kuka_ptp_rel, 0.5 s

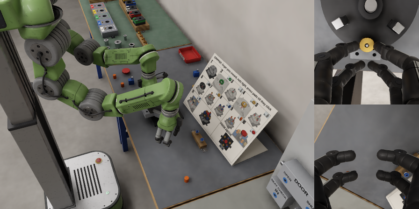R joints 30 -12 58 72 108 162 37, 425 -399 123, 0 0 -100, 76 65 0, 29, tips 18 -23 130, 18 23 131, -18 23 131, -18 -23 130. L joints -45 11 46 52 126 139 -97, 432 -151 108, 0 0 -100, 3 -100 0, 21, tips 18 18 147, 18 -19 147, -18 -10 147, -18 10 147. Torso joints 797. Base. Camera 135 -1057 1012, 25 67 -70, 94 -35 -1

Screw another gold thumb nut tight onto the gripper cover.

R: GRIP(29.0)
L: GRIP(9.9)
L: SET_thumb({thumb_x 0.0, thumb_y -4.2, thumb_z -1.7})
L: SET_index({index_x 0.0, index_y 7.1, index_z -2.1})
L: SET_middle({middle_x 0.0, middle_y 5.3, middle_z -2.7})
L: SET_ring({ring_x 0.0, ring_y -3.7, ring_z -1.8})
